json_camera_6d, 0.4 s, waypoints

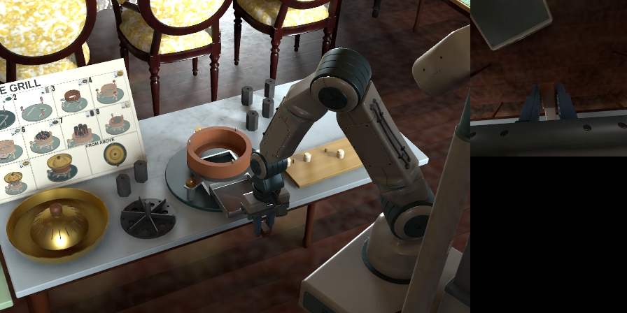R 70 183 1725, -3 77 64, -90 26 -35, 22. Base. Camera 1259, 3 -77 -63
{"arm": {"position": [0.070, 0.183, 1.725], "rotation": [0.433, 0.591, -0.681, -0.901, 0.256, -0.351], "gripper": 0.022}, "base": [0.000, 0.000, 0.000]}

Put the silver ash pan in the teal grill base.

{"arm": {"position": [0.040, 0.142, 1.771], "rotation": [0.428, 0.599, -0.677, -0.903, 0.254, -0.346], "gripper": 0.000}, "base": [0.000, 0.000, 0.000]}
